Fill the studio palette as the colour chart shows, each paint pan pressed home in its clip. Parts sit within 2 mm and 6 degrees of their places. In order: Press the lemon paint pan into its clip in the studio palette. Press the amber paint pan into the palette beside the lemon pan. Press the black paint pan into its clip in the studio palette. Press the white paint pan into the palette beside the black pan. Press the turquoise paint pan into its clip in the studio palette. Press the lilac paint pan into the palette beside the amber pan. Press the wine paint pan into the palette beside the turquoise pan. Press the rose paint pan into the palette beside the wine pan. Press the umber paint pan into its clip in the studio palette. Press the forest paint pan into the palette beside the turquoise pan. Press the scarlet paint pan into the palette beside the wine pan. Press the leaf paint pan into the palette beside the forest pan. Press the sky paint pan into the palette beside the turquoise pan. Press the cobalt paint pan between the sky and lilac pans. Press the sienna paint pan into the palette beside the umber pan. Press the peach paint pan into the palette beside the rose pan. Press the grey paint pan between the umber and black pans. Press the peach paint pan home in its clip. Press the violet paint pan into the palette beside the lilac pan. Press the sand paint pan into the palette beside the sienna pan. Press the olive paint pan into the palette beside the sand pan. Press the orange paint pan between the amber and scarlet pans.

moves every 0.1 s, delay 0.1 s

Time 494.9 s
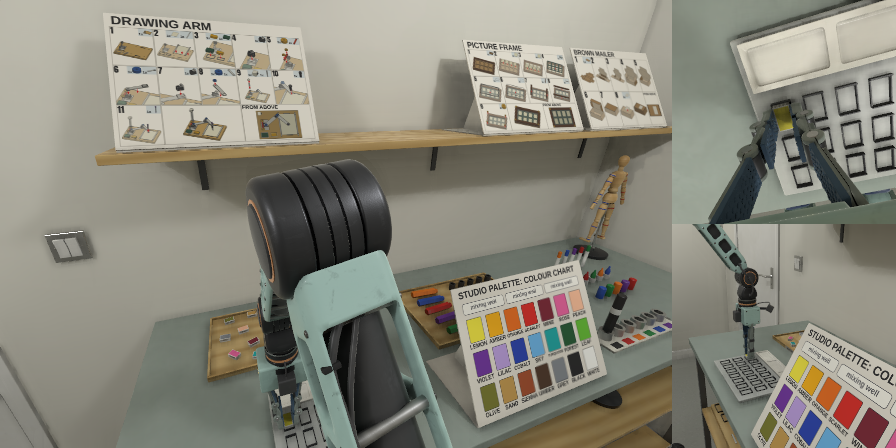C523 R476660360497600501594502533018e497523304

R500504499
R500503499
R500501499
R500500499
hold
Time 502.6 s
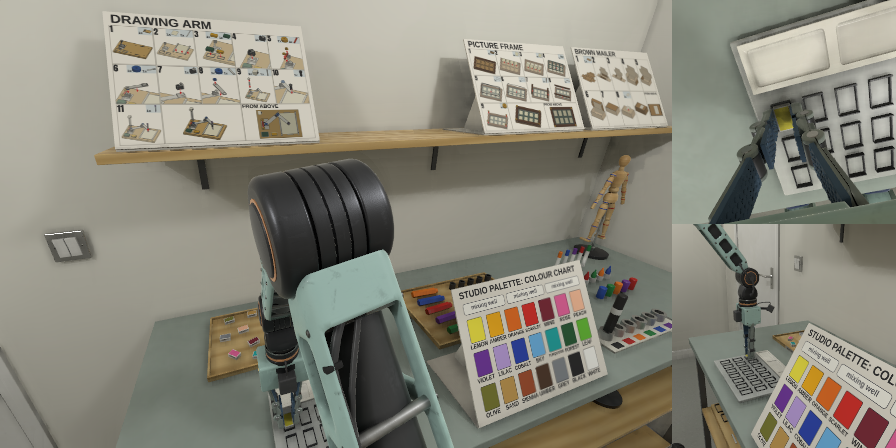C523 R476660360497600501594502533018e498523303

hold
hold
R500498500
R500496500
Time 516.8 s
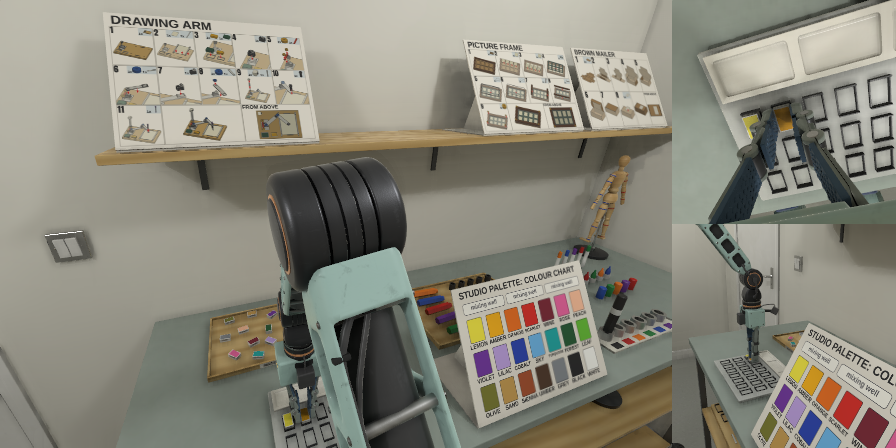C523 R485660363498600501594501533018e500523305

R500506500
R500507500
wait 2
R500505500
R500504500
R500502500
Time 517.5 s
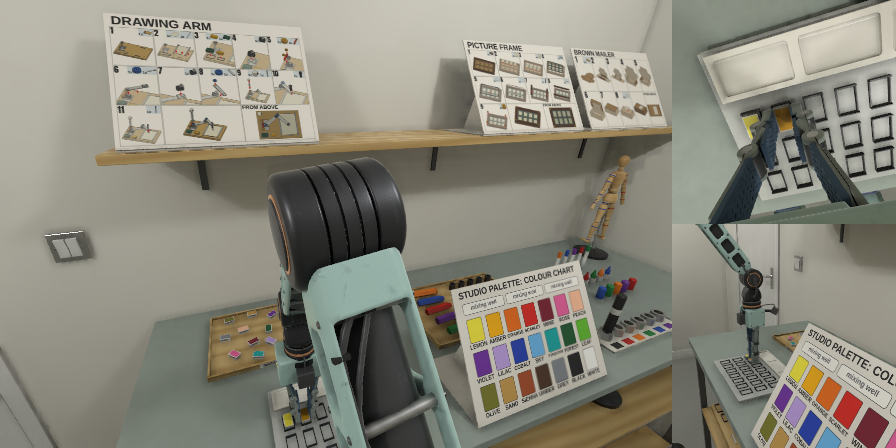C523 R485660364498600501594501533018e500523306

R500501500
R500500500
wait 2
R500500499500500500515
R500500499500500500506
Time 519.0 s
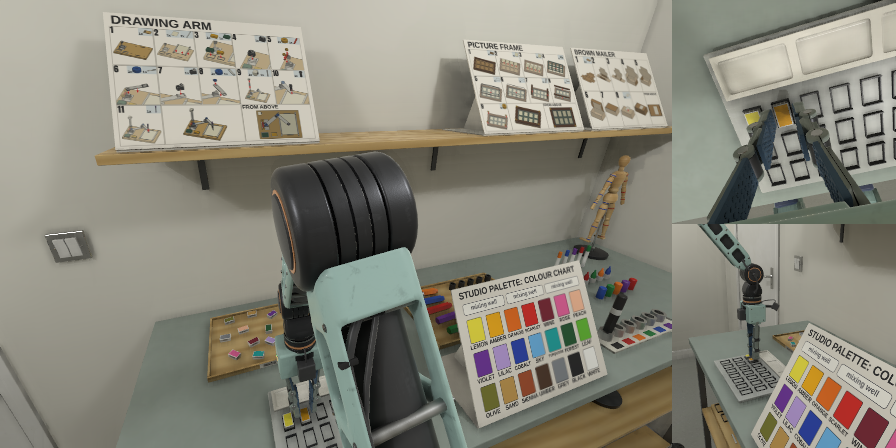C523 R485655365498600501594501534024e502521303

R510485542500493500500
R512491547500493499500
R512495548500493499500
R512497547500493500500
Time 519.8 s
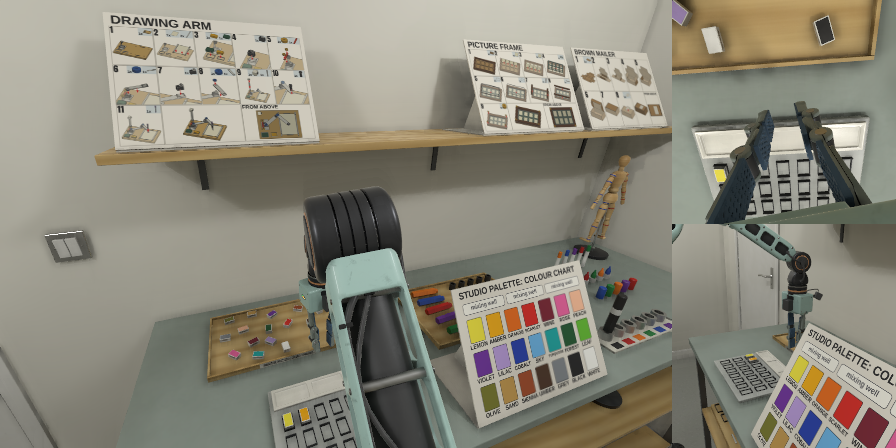C523 R494646403499600500585501553029e505535324

R512511546501493500500
R509518538501494501500
R507524529501496501500
R505522516501498500500
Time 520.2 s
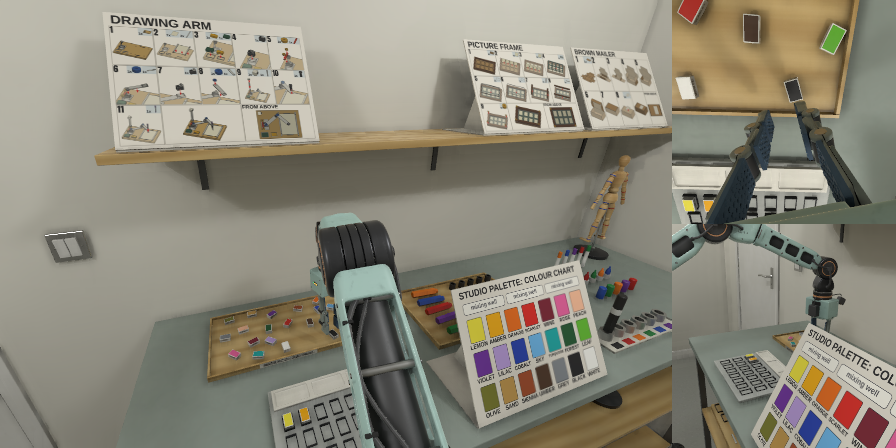C523 R499651422498600499580502561029e508551339

R502516506
R500510501
R500509499501500500500
R499507500
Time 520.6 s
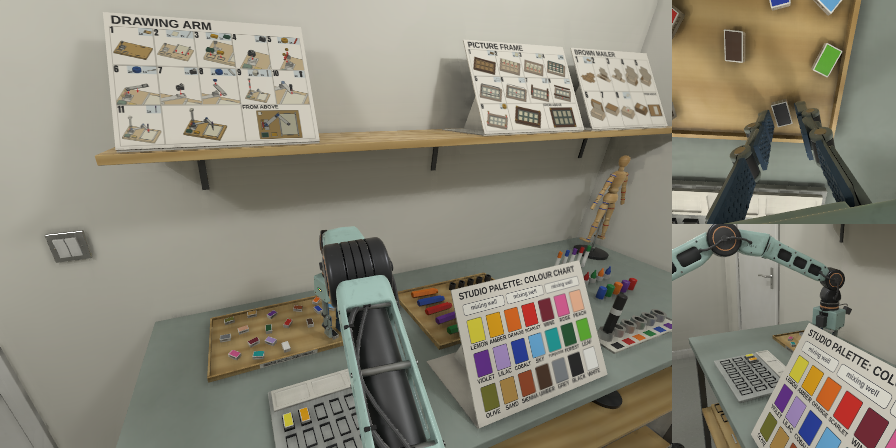C523 R501659427498600499578502562029e508558343

R499504500
R500502500
R500501500
hold
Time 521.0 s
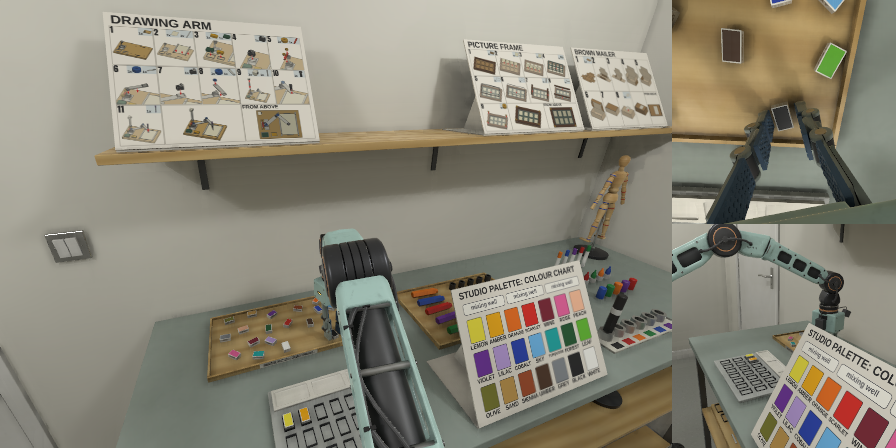C523 R500661427498600500578501562029e508558343

hold
R500499500500500500495
R499499501500500500483
hold
R500500500
hold
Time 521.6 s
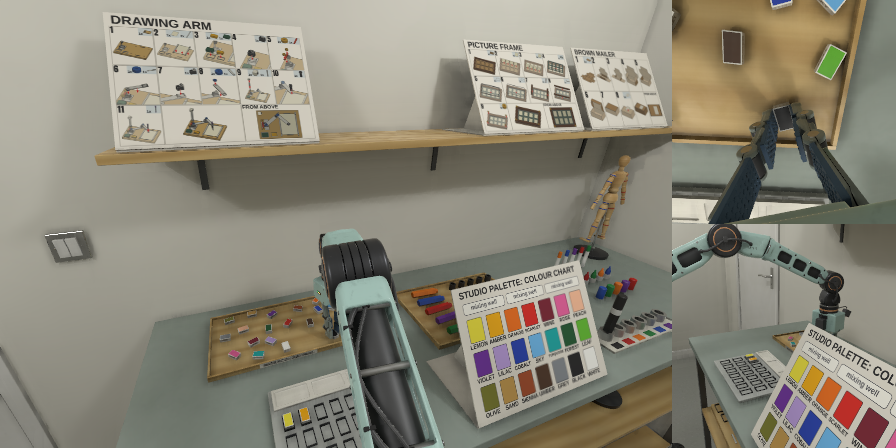C523 R500661427498600500578501562019e508558343

hold
hold
R500494500500500500490
R501487498e497493495
R505479488500502500500
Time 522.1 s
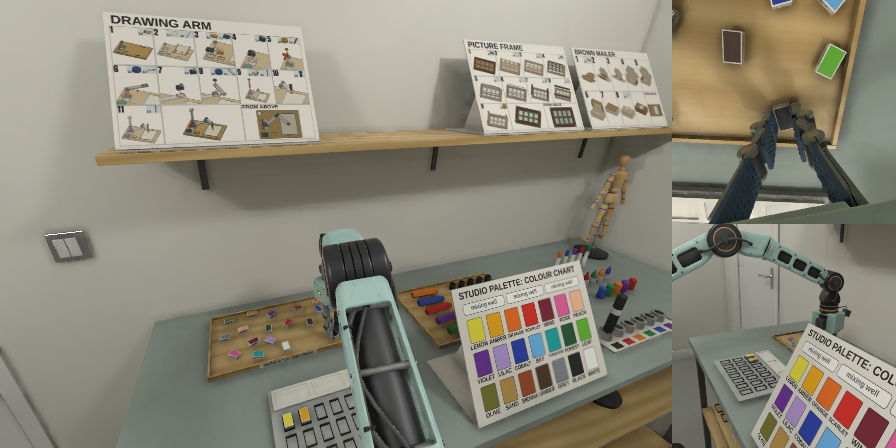C523 R500660427498600500578501562018e508558343

R509475476500504500500
R513477465500505500500
R515483458499505500500
R516488454499506499500
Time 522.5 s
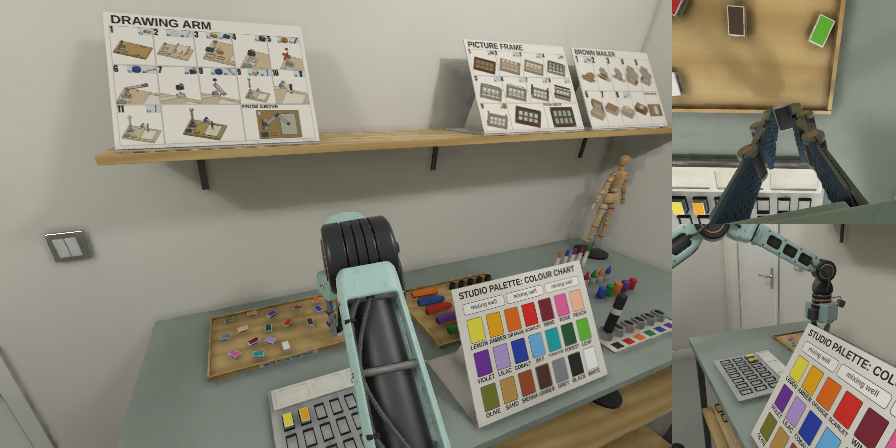C523 R503651420498600501581501559018e509544334

R516491454499506499500
R516494454499506500500
R516495455499506500500
R517496455499506500500
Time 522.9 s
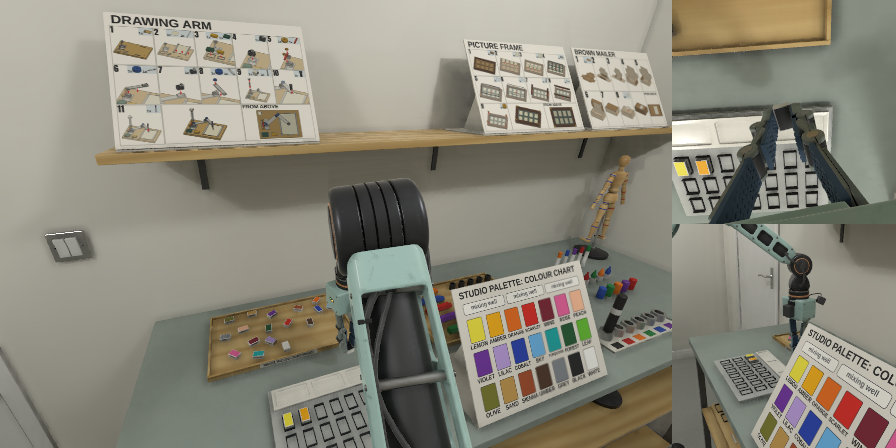C523 R511646397498600502586501551018e512529319

R517498455498506500500
R517500454498506500500
R518502453499506499500
R518504453500506499500
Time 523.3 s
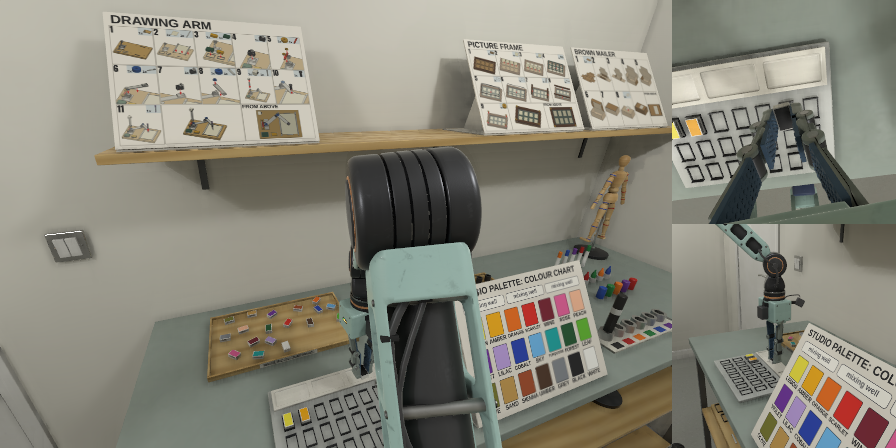C523 R519645377498600501590501543018e516520305

R517508454499506500500
R515516460499505500500
R511521470499503500500
R507520483499502499500
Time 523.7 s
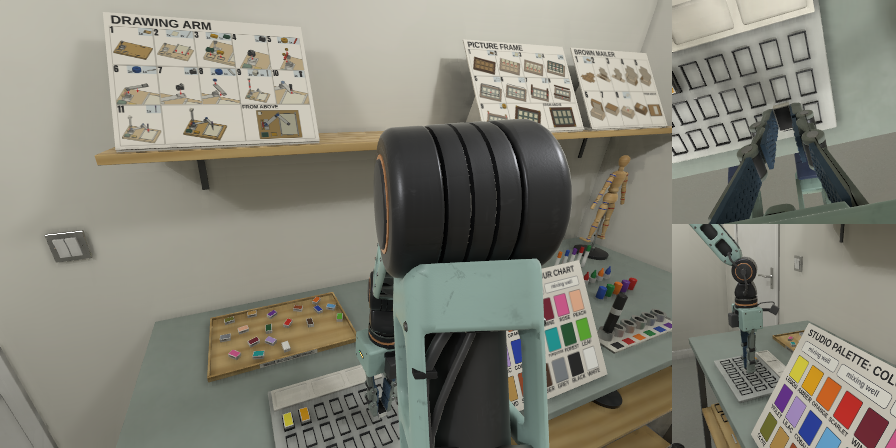C523 R526649357498600502594501535018e519514294

R503515494
R500509500
R500505501
R500503501
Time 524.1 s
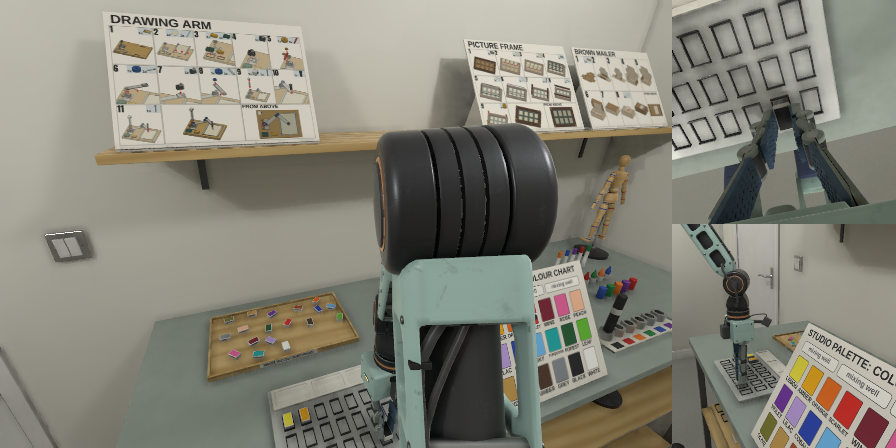C523 R528656353499600501594500533018e519515297

hold
hold
R500500500
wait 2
R499501500
R499503500
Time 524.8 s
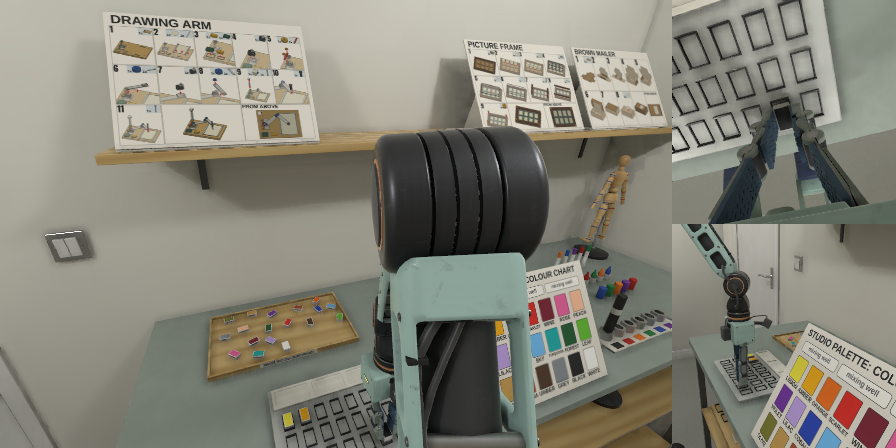C523 R528657353499600501594500533018e519516298

R499503500
R500502500
R500502500
R500503500
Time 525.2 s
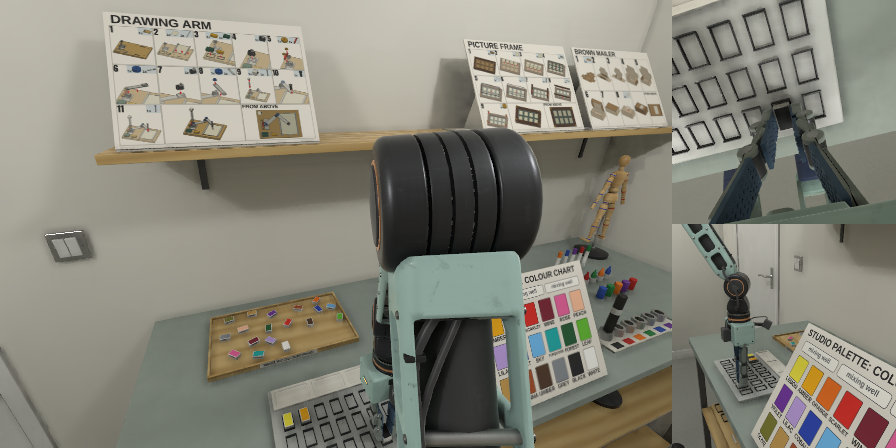C523 R528658353499600501594500533018e519516298

R500503500
R500502500
R500502500
R501503500
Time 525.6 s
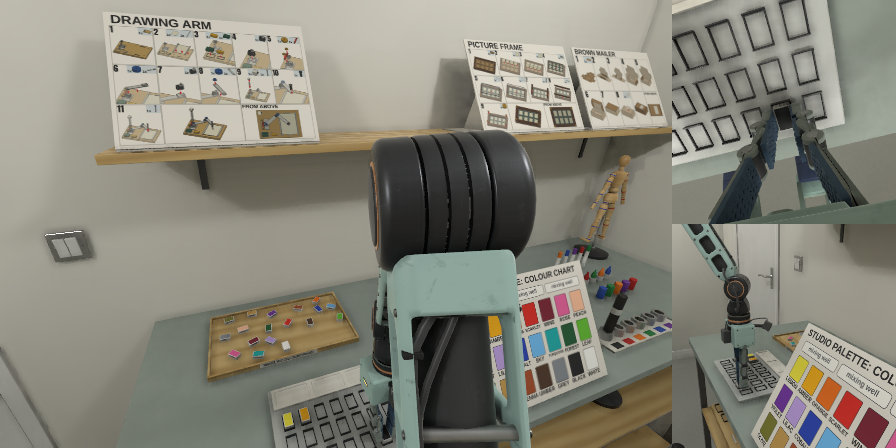C523 R528659353499600501594500533018e519517299

R501503500
R501504500
R501505500500500500500
hold
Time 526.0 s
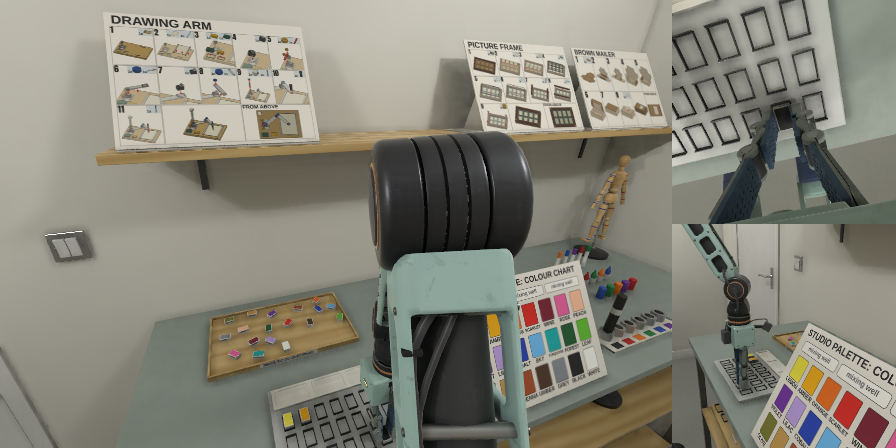C523 R528660353499600501594501533018e519517300

R501506500
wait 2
R500504500
R500503500
R500501500
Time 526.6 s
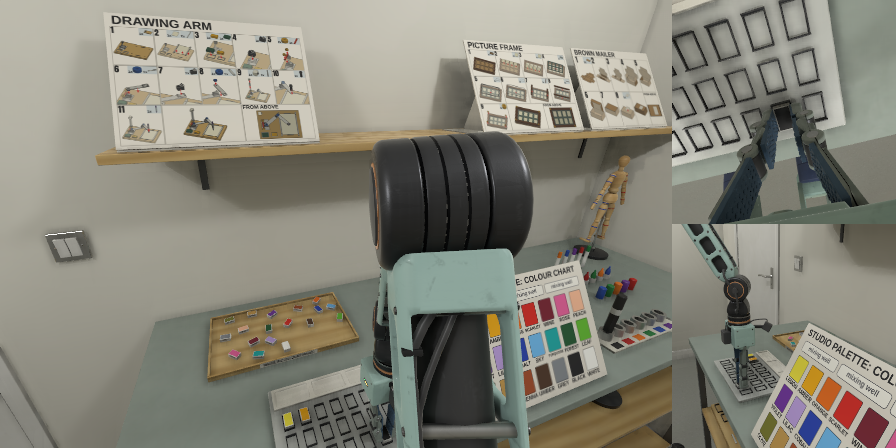C523 R528660353499600501594501533018e519517300

hold
R500500500
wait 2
R500499500500500500515
R500499500500500500506
hold
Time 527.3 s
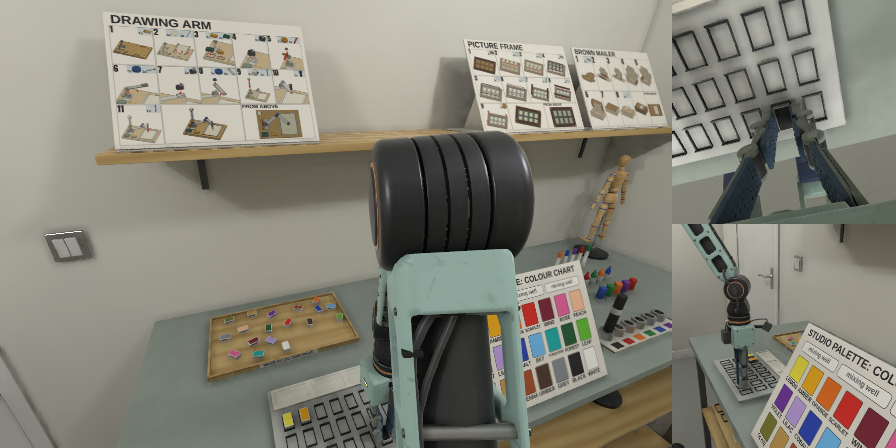C523 R528660353499600501594501533019e519517300

hold
hold
hold
R500495500
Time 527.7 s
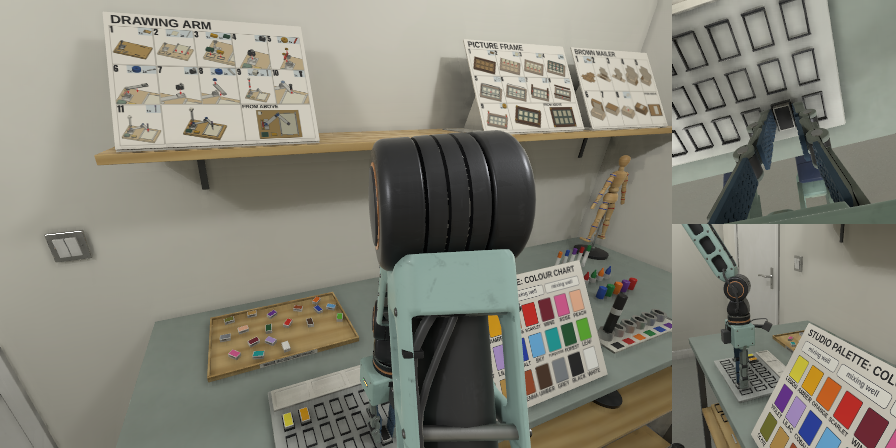C523 R528660353499600501594501533024e519517300

R499489502
R492482509
R482478517500499500505
R474480526500498500500
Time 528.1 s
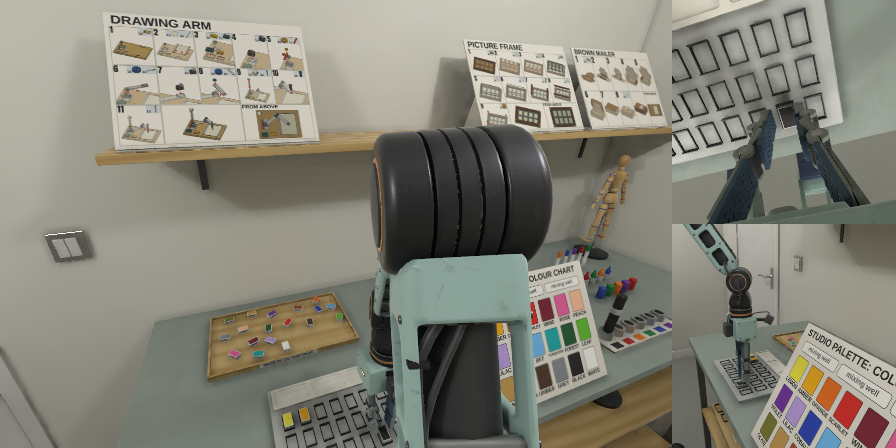C523 R525654356499600501594501533024e519515297

R470487531
R467492534500499500500
R466495533500498500500
R466496532
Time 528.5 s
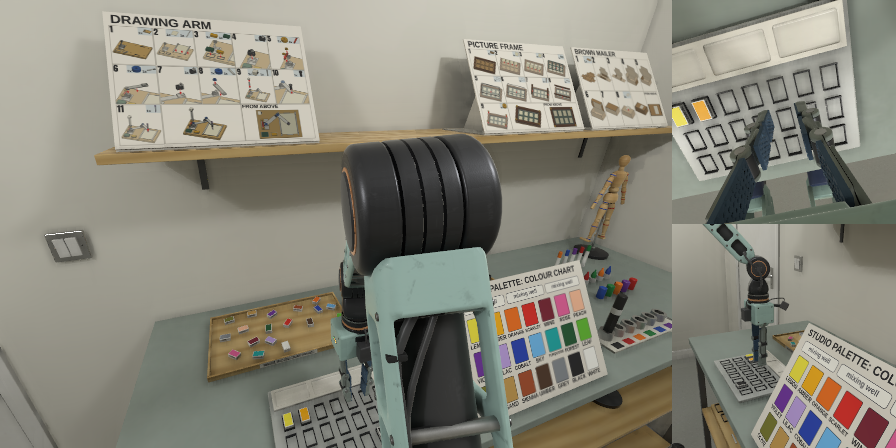C523 R512648369499600501594500535029e514517300

R466496533500499501500
R465497534500498501500e482515521
R466499534501498501500
R466500535501498500500
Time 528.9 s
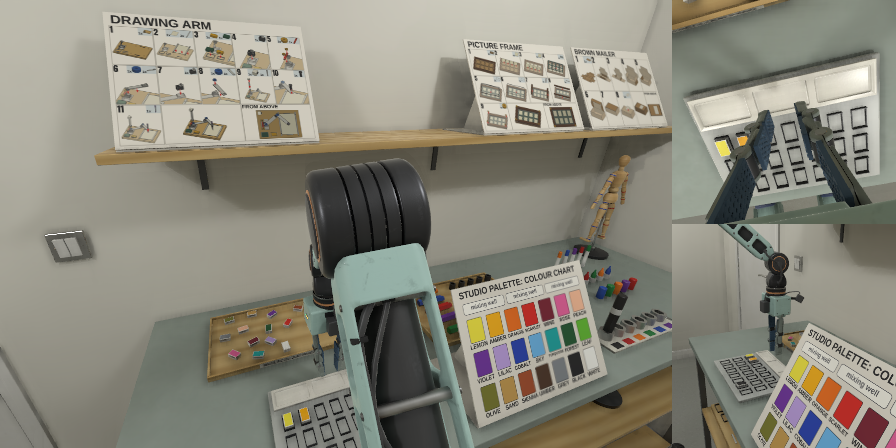C523 R499646382499600500593501537029e507524310

R467500534
R466502535501499501500
R467505534501498501500
R468508533
